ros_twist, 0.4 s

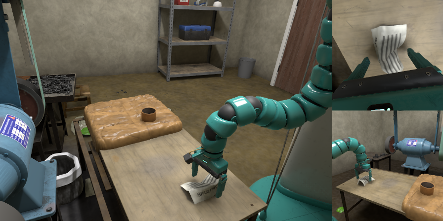R 275 -427 35, 0 0 -100, -49 -87 0, 106. Camera 852 -350 598, -82 -35 -46, -41 91 5

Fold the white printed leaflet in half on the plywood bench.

twist: {linear: {x: 0.017, y: -0.019, z: -0.001}, angular: {x: 0.04, y: -0.03, z: -0.16}}
gripper: {position: 0.103}
